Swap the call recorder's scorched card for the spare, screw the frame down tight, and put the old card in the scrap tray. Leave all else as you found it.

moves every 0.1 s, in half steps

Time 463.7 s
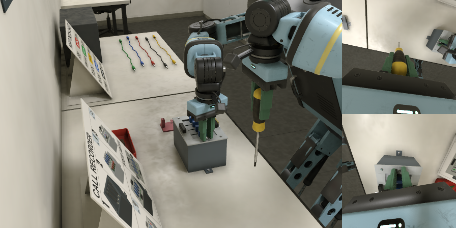C529 R521649485498600500415499447015e523595561 L545602432500600500474500596029e607570393

hold
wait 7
R500500500500486500500
R500500500500462500500
R500500500500444500500
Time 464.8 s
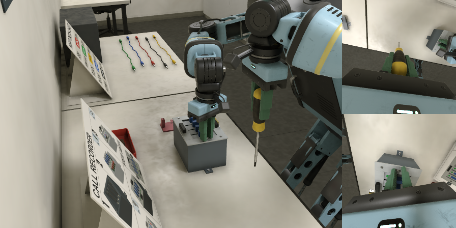C529 R521649485498600500427499432015e523595561 L545602432500600500474500596029e607570393

R500500500500440500500
R500500500500440500500
R500500500500440500500
R500500500501440502500
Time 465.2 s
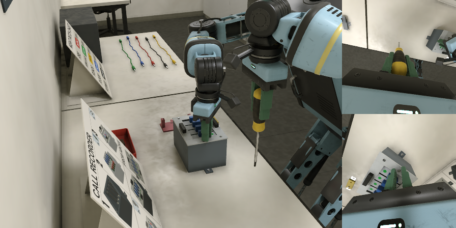C529 R521649485498600500460499408015e523595562 L545602432500600500474500596029e607570393

R500500500501440502500
R500500500500438500500
R498500501500440500500
R498500501500440500500
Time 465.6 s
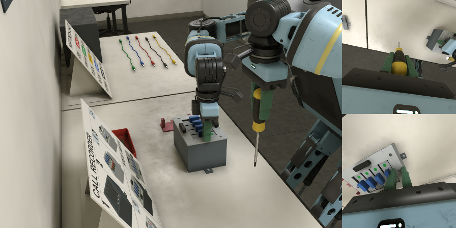C529 R520649485498600499511499401015e523594562 L545602432500600500474500596029e607570392

R500500500500440500500
R500500500500440500500
R500498500500440500500
R499500498500440500500
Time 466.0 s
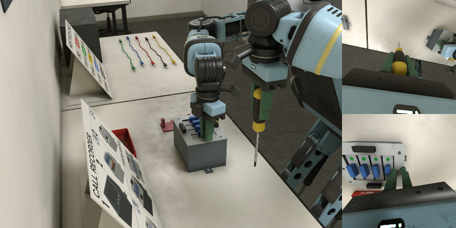C529 R520649485499600498555499416015e523593562 L545602432500600500474500596029e607570392

R500500500501440502500
R500500500501440502500
R500500500502440499500
R500500500502440499500
